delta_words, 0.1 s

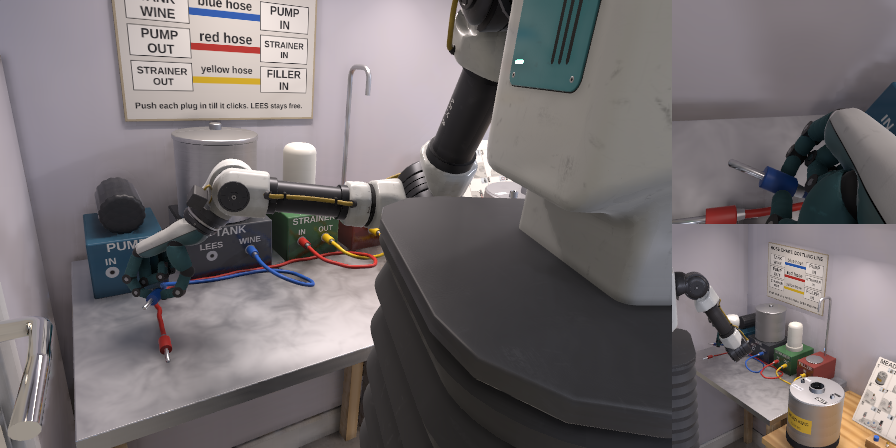R -262 373 596, -2 95 -32, -100 0 6, 4, tips 17 33 106, 19 60 108, 7 45 63, -10 43 56, -22 41 51. Base. Camera 433, 2 35 93, 100 -6 0

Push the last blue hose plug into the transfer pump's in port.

R left 23 up 5 away 2 cw 20 tipright 3 close 4t503519489i504481488m500499501r500499500l501500500 B500500500
